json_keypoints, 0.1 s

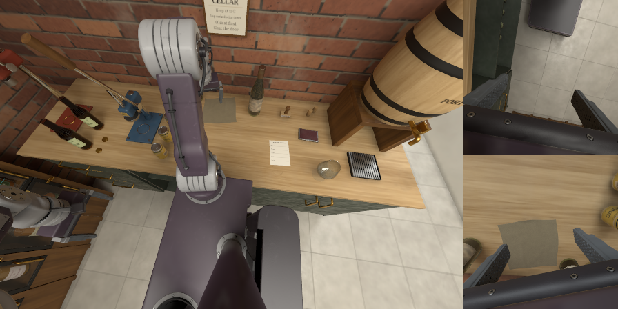R 131 -574 205, 4 -14 -99, 95 31 0, 110. L 405 -35 185, 0 0 -100, 0 100 0, 110. Camera -51 -63 759, 6 -42 -91, -99 -13 0
{"right": {"points": [126.4, -558.2, 323.9, 69.5, -594.7, 205.3, 193.0, -554.2, 204.8]}, "left": {"points": [405.3, -34.8, 305.0, 405.3, 30.2, 185.0, 405.3, -99.8, 185.0]}}

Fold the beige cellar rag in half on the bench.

{"right": {"points": [110.4, -573.4, 323.5, 51.0, -605.1, 204.8, 178.3, -578.7, 205.2]}, "left": {"points": [405.0, -34.8, 305.1, 405.1, 30.2, 185.1, 405.1, -99.8, 185.1]}}
